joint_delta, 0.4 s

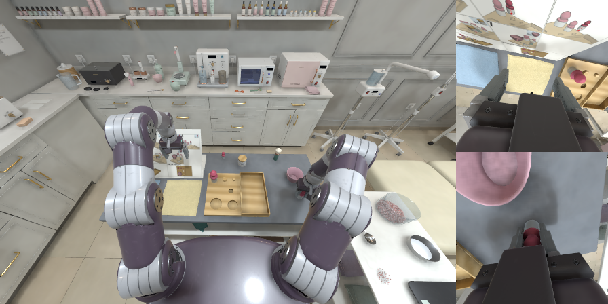R joints 32 45 23 92 1 21 -22, 405 -399 28, 1 0 -100, -17 -98 0, 33. L joints 9 40 4 83 0 53 -9, 530 264 204, 0 0 -100, 0 -100 0, 94. Torso joints 789. Base. Head 0 48. Camera 22 -1 803, 67 0 -75, 0 -100 0

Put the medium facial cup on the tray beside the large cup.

R439400493569492535493490 L500501500499500500500500 B500500500
